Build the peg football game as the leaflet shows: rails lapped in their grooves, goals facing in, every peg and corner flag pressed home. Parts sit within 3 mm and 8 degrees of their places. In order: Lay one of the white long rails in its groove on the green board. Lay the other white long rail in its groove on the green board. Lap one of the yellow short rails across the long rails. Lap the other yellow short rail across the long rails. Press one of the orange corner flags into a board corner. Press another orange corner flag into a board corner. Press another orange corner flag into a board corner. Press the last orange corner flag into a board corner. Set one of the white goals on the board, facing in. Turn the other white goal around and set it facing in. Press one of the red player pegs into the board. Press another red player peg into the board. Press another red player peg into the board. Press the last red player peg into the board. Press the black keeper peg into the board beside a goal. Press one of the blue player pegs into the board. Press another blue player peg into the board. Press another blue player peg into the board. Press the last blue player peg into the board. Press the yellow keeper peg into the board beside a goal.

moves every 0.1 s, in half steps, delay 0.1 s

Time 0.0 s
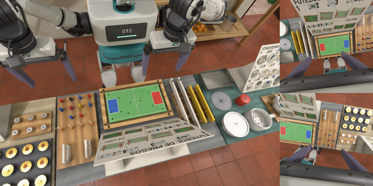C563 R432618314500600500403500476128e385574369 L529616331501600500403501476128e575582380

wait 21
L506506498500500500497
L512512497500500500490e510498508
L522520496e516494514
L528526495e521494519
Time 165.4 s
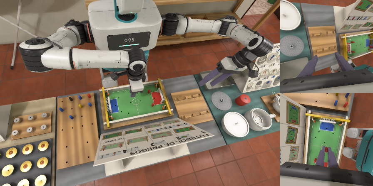C563 R505667331498600501476499597012e429593322 L598657344468594492409467477076e626625418

R550556502
R525564500
R508556498
R500540500
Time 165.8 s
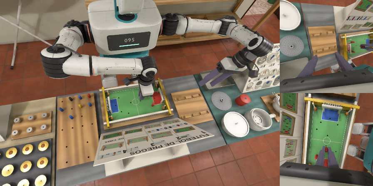C563 R515679331499600500476499597012e442599320 L598657344468594492409467477076e626625418

R499526498e501504498
R500512500
hold
R500500500
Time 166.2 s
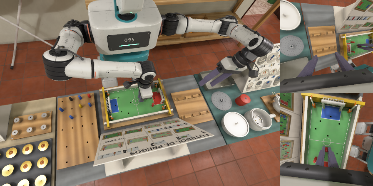C563 R514682331499600500476500597012e443599319 L598657344468594492409467477076e626624418

hold
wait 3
R501502498
R501504496
R501504498
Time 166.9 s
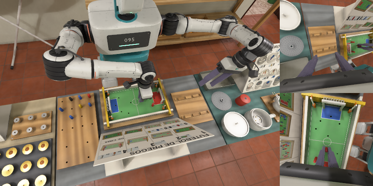C563 R515683331499600500476500597012e443599319 L598657344468594492409467477076e626624418

R500504500
R500506500
R500506500
R499506498
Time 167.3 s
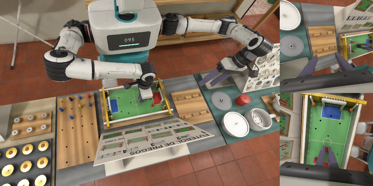C563 R515684331499600501476499597012e443600319 L598657344468594491409467477076e626624418

R499506498
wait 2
R499506498
R499508498
R499510498
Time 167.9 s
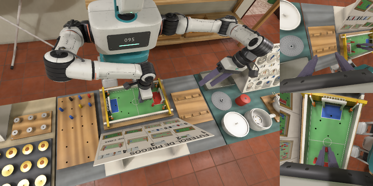C563 R515684331500600501476499597012e443600319 L598657344468594491409467477076e626624418

R499510498
R499512498
hold
R499512498
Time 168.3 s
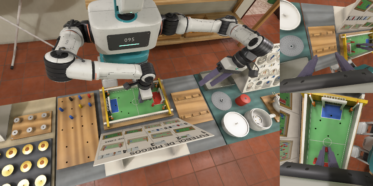C563 R515685331500600500476499597012e443601319 L598657344468594491409467477076e626624418

hold
R499510498
R499510498
R499512498
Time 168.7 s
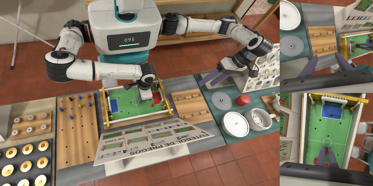C563 R515686331500600500476499597012e443601319 L598657344468594491409467477076e626624418

hold
R499512498
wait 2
R499500498500500500515
R499498498500500500508
hold
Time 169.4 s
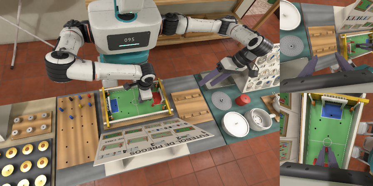C563 R515686331499600501476499597012e443601319 L598657344468594491409467477076e626624418

hold
hold
hold
hold
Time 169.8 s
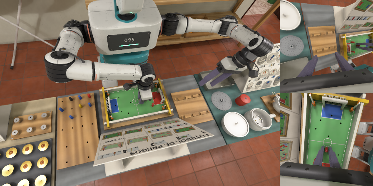C563 R515686330500600500476499597020e443601319 L598657344468594491409467477076e626624418

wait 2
R500490500
R500478500
R500464500
R498452501
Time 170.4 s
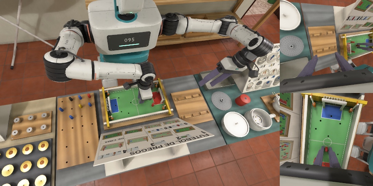C563 R515683331499600500476499597020e443600319 L598657344468594492409467477076e626624418

R482444501
R463446501500500500504
R436466502
R414488502
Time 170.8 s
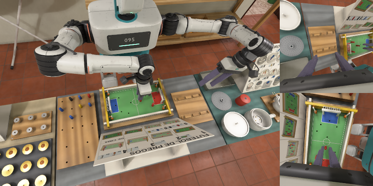C563 R511672331500600500476500597020e437595320 L598657344468594492409467477076e626624418

R403500502e406498506
R402502503
R402502503
R402502503
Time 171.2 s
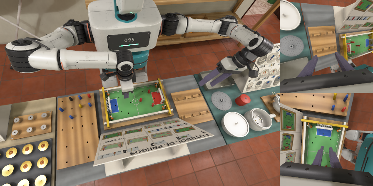C563 R491670331500600500476500597024e417595322 L598657344468594491409467477076e626624418

R402500503
R400500503e399518541
R402502503
R402502503501500502504
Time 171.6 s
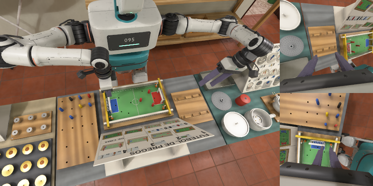C563 R469670332501600500476500597024e394599329 L598657344468594491409467477076e626624418

R402502503
R407506501
R434532501
R463560501501498502497
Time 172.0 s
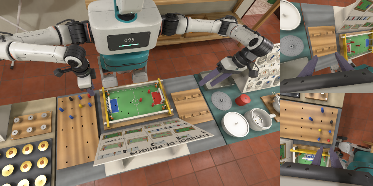C563 R448671333501600500476500597028e374609342 L598657344468594491409467477076e626624418

R485564500e489522507
R496554499
R500538500
R500524500
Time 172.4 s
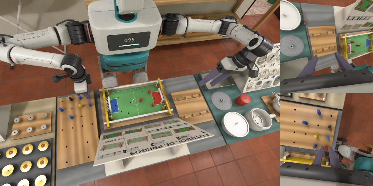C563 R444684333500600500475500597025e369615345 L598657344468594491409467477076e626624418

R500510500
hold
R500500500
hold
